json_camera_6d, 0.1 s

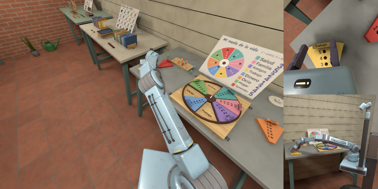R 56 -270 948, -9 -7 99, 99 -9 8, 62. Base. Camera 1448, 0 -65 -76
{"arm": {"position": [0.056, -0.270, 0.948], "rotation": [-0.086, -0.993, -0.082, 0.992, -0.092, 0.083], "gripper": 0.062}, "base": [0.000, 0.000, 0.000]}

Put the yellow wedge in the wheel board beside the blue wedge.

{"arm": {"position": [0.055, -0.259, 0.959], "rotation": [-0.084, -0.993, -0.083, 0.992, -0.091, 0.085], "gripper": 0.062}, "base": [0.000, 0.000, 0.000]}
